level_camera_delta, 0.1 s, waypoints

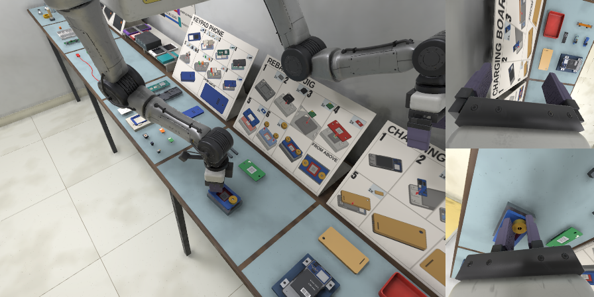R -17 696 506, 0 100 0, 14 0 99, 25. L 456 418 443, 23 93 -29, -79 0 -62, 94. Base. Camera 747, 0 73 69, 100 0 0

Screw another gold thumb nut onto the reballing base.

R499500499500499500512 L499500500 B500500500
